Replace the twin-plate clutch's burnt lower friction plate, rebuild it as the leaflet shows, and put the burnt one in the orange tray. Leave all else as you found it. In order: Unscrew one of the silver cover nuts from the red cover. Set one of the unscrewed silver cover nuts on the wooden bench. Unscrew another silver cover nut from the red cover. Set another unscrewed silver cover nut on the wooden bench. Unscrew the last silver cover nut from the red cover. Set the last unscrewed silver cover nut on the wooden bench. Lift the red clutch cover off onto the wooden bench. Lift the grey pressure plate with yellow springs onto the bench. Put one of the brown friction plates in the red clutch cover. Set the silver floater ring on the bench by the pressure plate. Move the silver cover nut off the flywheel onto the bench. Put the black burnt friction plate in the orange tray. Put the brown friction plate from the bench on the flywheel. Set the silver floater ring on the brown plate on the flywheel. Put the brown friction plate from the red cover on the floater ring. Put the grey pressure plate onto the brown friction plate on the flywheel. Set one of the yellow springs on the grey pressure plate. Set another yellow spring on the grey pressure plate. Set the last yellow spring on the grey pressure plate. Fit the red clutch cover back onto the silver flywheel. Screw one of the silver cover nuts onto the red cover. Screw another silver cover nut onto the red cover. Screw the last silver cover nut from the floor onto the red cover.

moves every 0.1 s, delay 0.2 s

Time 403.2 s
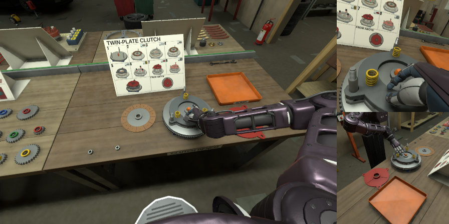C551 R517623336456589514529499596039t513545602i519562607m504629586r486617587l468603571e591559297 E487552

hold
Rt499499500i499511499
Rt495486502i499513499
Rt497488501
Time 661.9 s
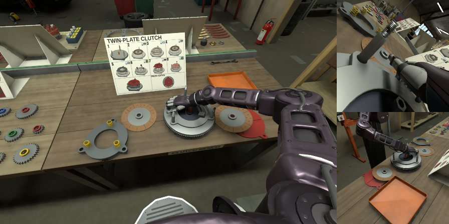C551 R507634357476597509406475525000t554581567i520572589m504573594r489571590l474558577e580566306 E487552

Rm500494499r501485495
Ri499488496r501484495
R512500496500501499500i499488496m500493498r501484494
R512499496499501497500i499487496r501483494e502490501
R512498496499501496500r501483493
R513497495499502496500i500487496m500493498r501482493
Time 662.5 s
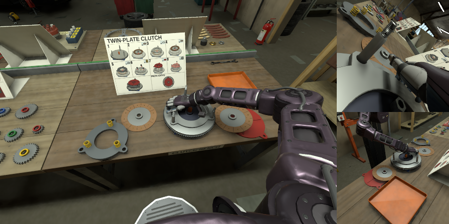C551 R507634357478597508406477525000t554581567i519571589m504572594r488570590l474558577e580564307 E487552

R513497495499502496500i500487495
R514496496498501496500r501482492
R514496496499501496500i499487495r502482492
R514496496499502497500
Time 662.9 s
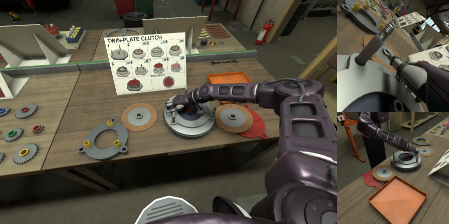C551 R507633357486599506404485525000t554581567i520569588m504571593r488569589l474558577e578559309 E487552

R514496495500502499500r502482492
Ri499487495r501482491
Rm501493498r501481491
Ri499486494
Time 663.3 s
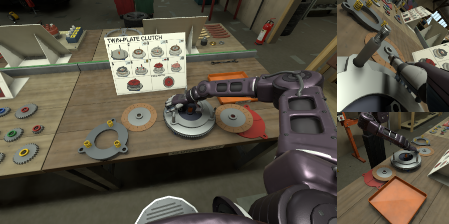C551 R508632357491600505404491526000t554581567i520569588m504571593r489568589l474558577e577556310 E487552

hold
R514498495500501500500r501481491
R514497495500501498500r501480490
R514496496499502497500
R515495496499502497500
